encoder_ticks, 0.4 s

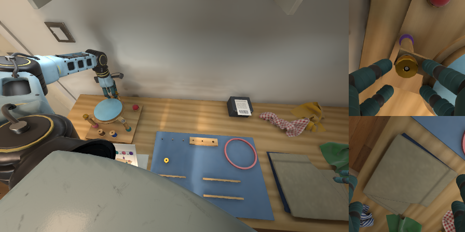R joints 86 94 -89 113 89 -87 -41, 378 -439 283, 0 0 -100, 50 87 0, 112, tips 19 -66 131, 19 66 131, -19 66 131, -19 -66 131. L joints 73 78 -99 65 94 -67 32, 401 603 141, -5 5 -100, -72 -70 0, 34, tips 18 25 131, 19 -25 131, -19 -25 131, -19 24 131. Torso joints 810. Base. Head 29 57. Camera 114 34 717, 47 26 -84, 48 -88 0
3026,3120,1037,3334,3063,1059,1577,112,19,-66,131,19,66,131,-19,66,131,-19,-66,131,2875,2933,916,2791,3122,1287,2408,34,18,25,131,19,-25,131,-19,-25,131,-19,24,131,810,0,0,2048,2374,2700

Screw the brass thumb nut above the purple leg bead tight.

3026,3120,1037,3334,3063,1059,1577,112,19,-66,131,19,66,131,-19,66,131,-19,-66,131,2875,2933,917,2791,3122,1287,2411,26,18,21,131,19,-21,131,-19,-20,131,-19,19,131,810,0,0,2048,2374,2699
